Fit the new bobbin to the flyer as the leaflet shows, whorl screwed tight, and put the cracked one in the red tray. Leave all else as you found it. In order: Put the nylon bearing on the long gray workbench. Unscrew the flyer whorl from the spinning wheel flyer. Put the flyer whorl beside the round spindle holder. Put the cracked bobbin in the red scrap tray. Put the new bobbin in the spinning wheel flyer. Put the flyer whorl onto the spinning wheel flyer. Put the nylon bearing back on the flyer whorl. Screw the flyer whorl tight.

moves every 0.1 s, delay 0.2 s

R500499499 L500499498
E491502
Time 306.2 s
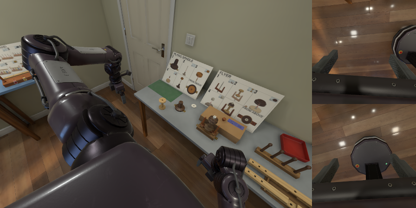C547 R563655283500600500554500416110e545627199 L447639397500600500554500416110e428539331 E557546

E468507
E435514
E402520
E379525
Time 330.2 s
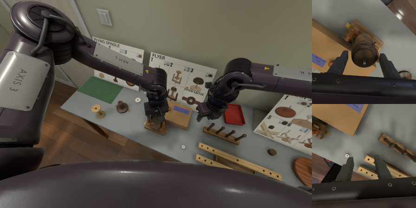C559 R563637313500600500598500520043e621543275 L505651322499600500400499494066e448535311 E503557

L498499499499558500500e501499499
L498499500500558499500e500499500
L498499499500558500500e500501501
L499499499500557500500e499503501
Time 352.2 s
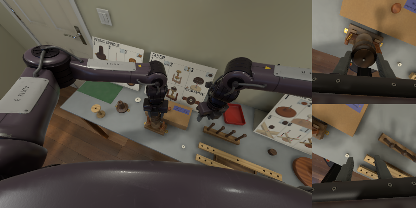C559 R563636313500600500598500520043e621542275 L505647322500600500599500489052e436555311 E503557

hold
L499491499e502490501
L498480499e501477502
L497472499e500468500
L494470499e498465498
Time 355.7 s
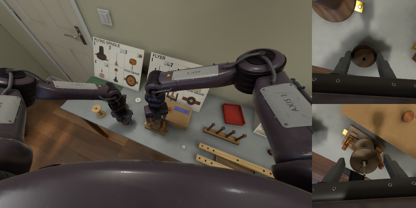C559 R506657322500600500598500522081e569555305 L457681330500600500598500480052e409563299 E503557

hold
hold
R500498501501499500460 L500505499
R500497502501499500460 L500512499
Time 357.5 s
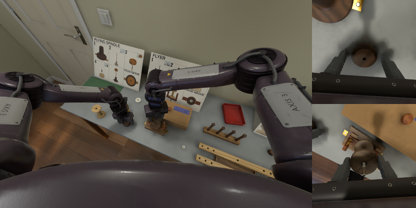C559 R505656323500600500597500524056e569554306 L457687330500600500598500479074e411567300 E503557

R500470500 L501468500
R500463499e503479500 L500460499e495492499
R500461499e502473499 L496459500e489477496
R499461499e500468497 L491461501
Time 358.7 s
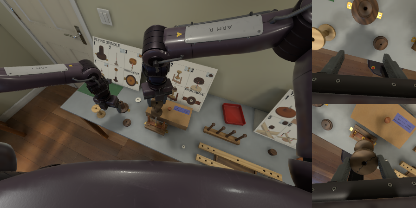C559 R507617323500600500597500524056e574524301 L440654336500600500598500479082e395549289 E503557

R550507508e534502489 L458499515e497498497
R550507508 L464502512
R550505507 L475509508
R552504506 L485516503
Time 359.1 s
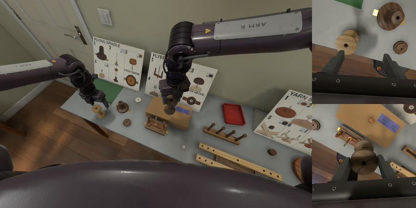C559 R525618327500600500597500524056e589523296 L421654343500600500598500480082e391548285 E503557

R553505506e529502482 L494516501
R554505506 L499514501
R553504506 L501508500
R553504505
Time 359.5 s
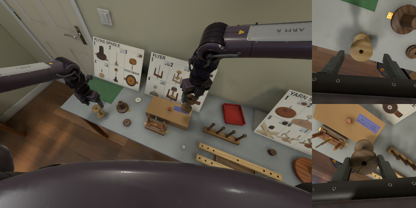C559 R545620330500600500597500524056e604524288 L413659346500600500598500480082e392550286 E503557

R553505506
R552507507
R552507506
R553507506
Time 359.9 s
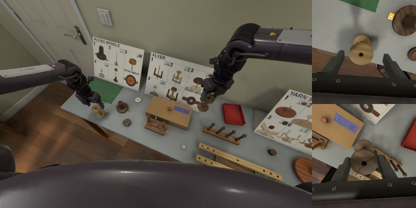C559 R571623333500600500597500524056e615527279 L413662346500600500598500480082e392551287 E503557

R553506506e509504490
R552506506
R550504506
R548505505
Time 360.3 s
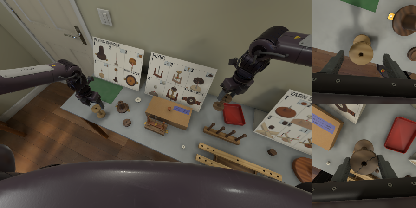C559 R594626336500600500597501524056e621530272 L413662347500600500598500480082e392551287 E503557

R547505506e503513501
R547507507
R542514506
R535521507e494517513
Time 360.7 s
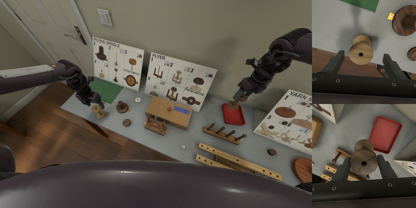C559 R616629340500600500597500524056e624535270 L413662347500600500598500480082e392551287 E503557

R527527506
R520531504e494524514
R513533502
R508535499
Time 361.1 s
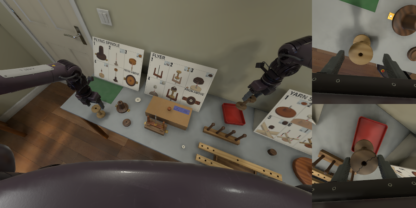C559 R632638343499600499597501524056e622541274 L412662346500600500598500480082e392551287 E503557

R504529500e493522509
R500521499 Le503501503
R499510498e494510505
R499501499
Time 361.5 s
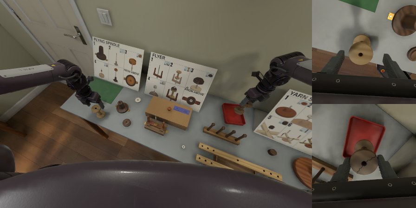C559 R637651344500600499597500524056e620551277 L412661346500600500598500480082e392552286 E503557

hold
hold
hold
hold
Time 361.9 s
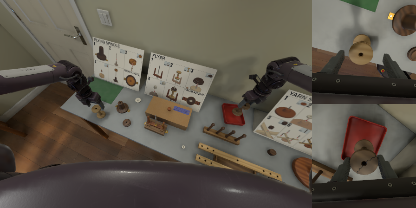C559 R637656344500600500597500524056e619554278 L412662346500600500598500480082e392551287 E503557

R498499498 L499499499
R497499498 L498499498
hold
L499500499
hold
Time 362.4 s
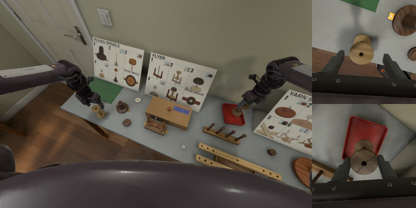C559 R636656344500600500597500524056e619553278 L412662346500600500598500480082e392551287 E503557

hold
R499506499 L497506497
R499515499 L495513496500500500460
R498521499 L496515497500500500460
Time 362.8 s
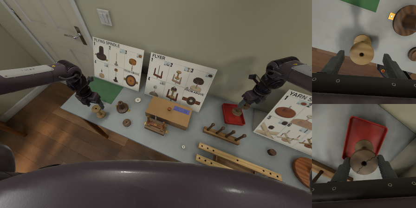C559 R636657344500600500597500524056e619553278 L412662346500600500598500480082e392551287 E503557

R498523500 L499513499500500500460
R500518499 L500508499
R500511499501500500526 L500501499501500500460
R499505498501501500500 L500499498501500500460
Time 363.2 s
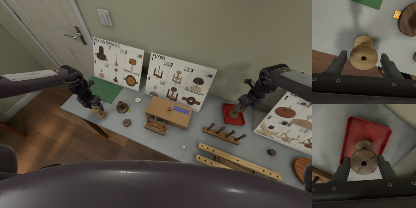C559 R636666344500600499597500524056e617559280 L411669346500600500598500480065e393554288 E503557

L500499498500500500490
L500499499500500500490
L500499500500500500490
R500499499500501500500
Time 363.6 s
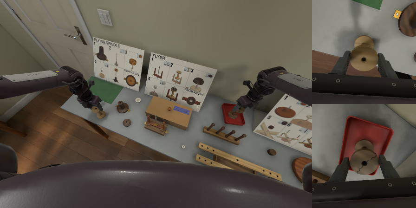C558 R636668344500600500597500523069e616561281 L411669346500600500598500480057e393555288 E503557

hold
R499498498
hold
hold
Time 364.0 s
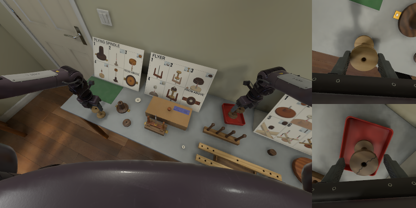C559 R636669344500600500598500522082e616561281 L411669346500600500598500480057e393555288 E503557

hold
R499490499 L500490499
R498479499 L501478499
R495471496 L501466500
R489470492 L500459498
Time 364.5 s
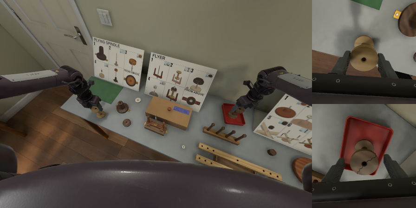C559 R636667344500600500598500522082e616560280 L411667345500600500598500480057e393554287 E503557

R480477487500502500500 L504457497e497483494
R471488483500503500462e511489487 L510460496
R463496478500503500500 L518465495499501500500
R458499474499504500500 L526471494499502500500
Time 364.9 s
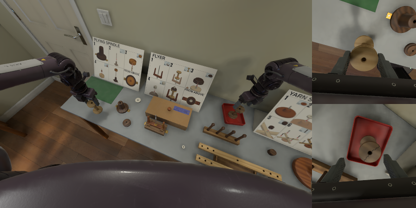C559 R631655342500600501598500521082e623553274 L412651346500600501598500480057e389547283 E503557

R458499472499504501500 L533477492500503500500
R459498473500504501500 L538481491500503500500e508490509
R459498474500504500500 L543486489500503500500
R459498475500504500500 L547489488500503500500
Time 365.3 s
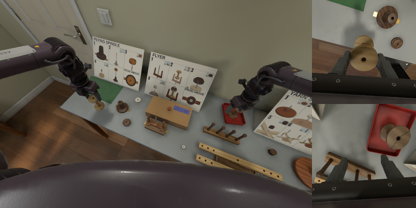C559 R614654331500600500599500515063e627550266 L423637343500600500597500477057e389542282 E503557

R459499475500503501500 L548490488500504499500
R457499475500503501500e498499505 L548489488500504499500e521488520
R457500474499504500500 L547490488499503500500e525483521
R457500474500504500500 L547491488500503500500
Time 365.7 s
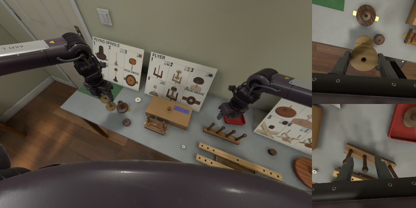C559 R595653321500600501600500509044e629551263 L443631339500600501596501472057e394539288 E503557

R457501473500504501500 L548490489500503499500e528491520
R457500472500504501500 L549487489500504499500e534483520
R458500473500504500500 L549487489500504500500
R458500474500503500500 L548488488500503500500e536491517
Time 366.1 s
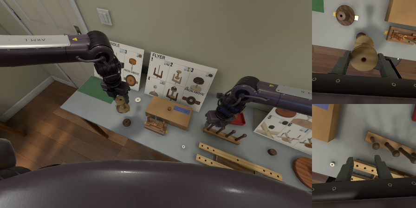C559 R578653311500600501600500504044e627552266 L461628334499600500595501468057e405533297 E503557

R461504477500503500500 L545488489500503499500
R466510480500503500500 L541488490500503499500
R473514484500503501500e482510519 L531492491500502500500
R479515488 L520496493
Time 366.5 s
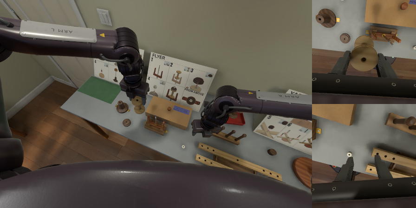C559 R558655299500600501600500498044e621556276 L485622329500600500593500462057e420529304 E503557

R484517492500501500500 L510498496500501499500
R488519494
R491521495500501500500
R494523495
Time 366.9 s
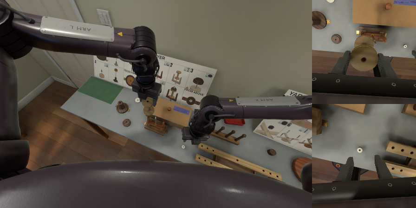C559 R548663293500600500600500495044e613561283 L496621327500600500592500460057e428528307 E503557

R496526496
R498526496
R499523497e494510502
R499517499
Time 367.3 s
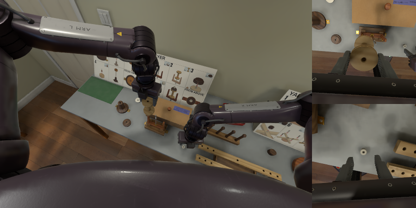C559 R546672292500600500600500494044e610568285 L496621327500600500592500460057e428528307 E503557

R499509499
hold
hold
hold
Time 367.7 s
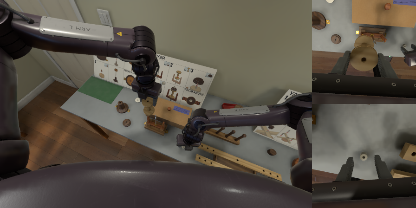C559 R545681291500600500600500494044e608572285 L496621327500600500592500460057e428528307 E503557

L508500494
L516501490
L520501489
L519501490e519499503
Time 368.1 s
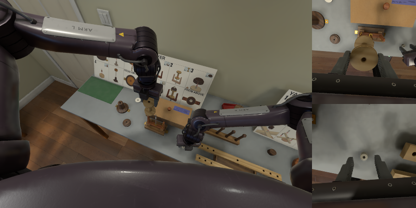C559 R545681291500600500600500494044e608572285 L498621326500600500592500460057e430528307 E503557

L512504494
L505507498
L501509499
L498509499
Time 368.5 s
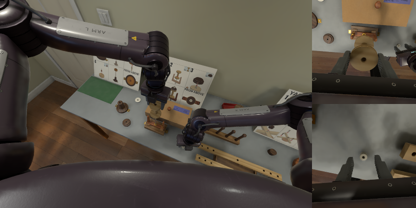C558 R545681291500600500600500494044e608571285 L505622323500600500592500460057e436528309 E503557

L498511499
L499515499
L500524498
L501533499
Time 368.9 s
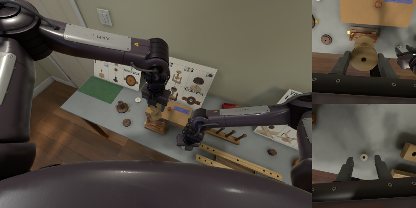C559 R545681291500600500600500494044e608571285 L505627323500600500592500460057e437531309 E503557

L500541499e510522505
L499543499
L500538499
L500530499
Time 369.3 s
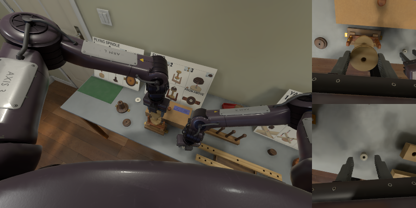C559 R545681291500600500600500494044e608571285 L505643323500600500592500460057e440539311 E503557

L500520500
L500512500500500500525
L500506499
L499502499501501500500
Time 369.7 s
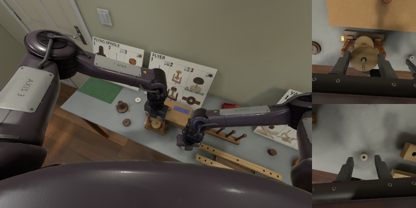C559 R545680291500600500600500494044e608571285 L505655323500600500592500460057e443547312 E503557

hold
hold
hold
L499499498
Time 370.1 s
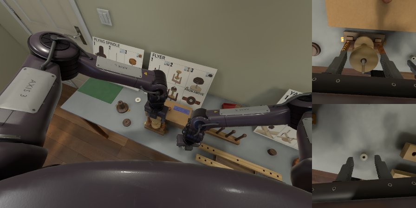C558 R545681291500600500600500494044e608571285 L505656323500600500591501459078e443548313 E503557

hold
hold
hold
L499489499
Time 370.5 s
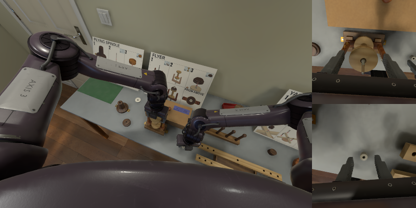C559 R545680291500600500600500494044e608571285 L505656323500600500591501459082e443548313 E503557

L499478499e497485499
L499467501
L498460501
L494464500
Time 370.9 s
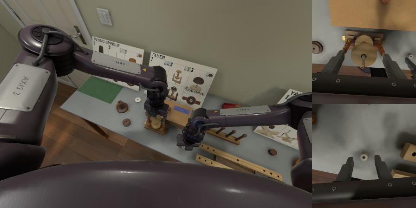C559 R545680291500600500600500494044e608571285 L505649323499600500591501459082e442544312 E503557

L488475499499499500492
L479489502499497500500e481491496
L469503505500496500500
L460513505500495500500
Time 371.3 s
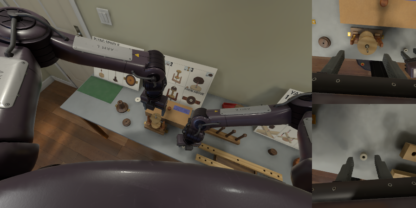C558 R545680291500600500600500494044e608571285 L502636324500600500592500461082e437536311 E503557

L454517505500494500500
L453517505500495500500e466506489
L453517504500495500500
L457519503501495500500
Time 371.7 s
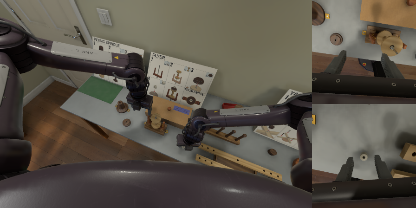C559 R545680291500600500600500494044e608571285 L484642327500600500595500468074e424538307 E503557

L461521501500495500500e473518487
L468523502500496500500
L474525502500497500500
L481524501501498500500
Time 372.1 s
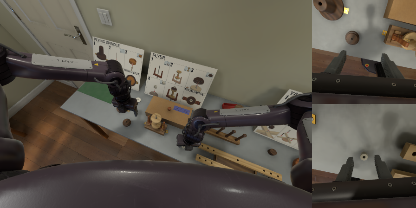C558 R545680291500600500600500494044e609571285 L466651328500600500597500475074e410543302 E503557

Re499499501 L487523500501498500500e496518497
L492525500
L494528500500499500500
L495530499
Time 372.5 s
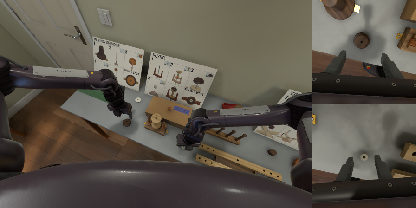C559 R545680291500600500600500494044e609571285 L459661329500600500598500478074e405550299 E503557

L497529499
L499525499
L501518499
L501509499
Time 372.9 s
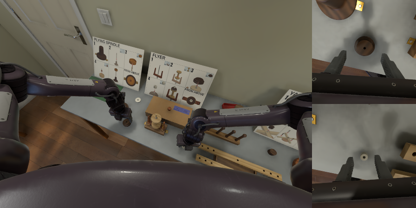C559 R545681291500600500600500494044e608571285 L456676329500600500598500479074e407558299 E503557

L500502499
hold
hold
L501506500
L502513502500500500460
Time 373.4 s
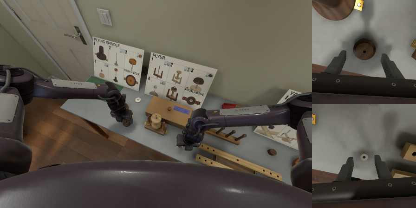C559 R545681291500600500600500494044e608571285 L456680329500600500598500479074e408561300 E503557

L502516502500500500460
L501513501500500500460
L500508499500500500460
L501502499501500500460
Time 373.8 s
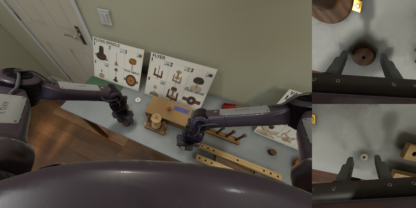C559 R545681291500600500600500494044e608571285 L457686330500600500598500479062e411564301 E503557

L501501498501500500490
L501501498500500500490
L501501498500500500490
hold
hold
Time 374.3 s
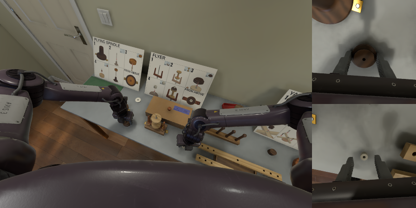C558 R545681291500600500600500494044e608571285 L457687330500600500598500479052e412565301 E503557

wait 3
L501492498
L501482499
L500468501
L500457502e492476499
L501451501
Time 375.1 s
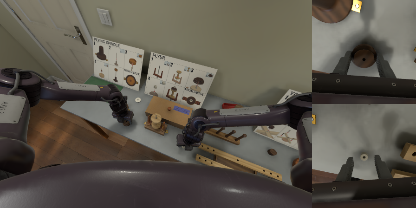C559 R545681291500600500600500494044e608571285 L457683330500600500598500479052e410564300 E503557

L502449499
L504453497
Re499500501 L508458497e499480500
L515465497499499500500
